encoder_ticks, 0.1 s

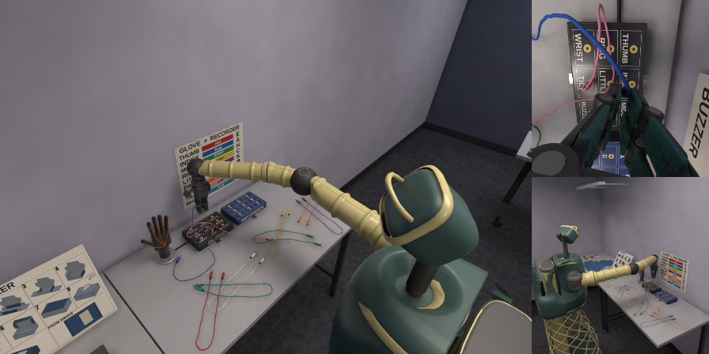R joints 94 8 78 43 -79 -85 -43, 1006 -25 161, -1 0 -100, 97 -23 -1, 11. Torso joints 654. Base. Camera -9 565 1152, 58 -58 -58, -70 -72 3
3115,2140,2932,2534,1151,1078,1559,11,654,0,0,2048

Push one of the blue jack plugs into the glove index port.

3103,2189,2957,2573,1175,1142,1614,0,654,0,0,2048
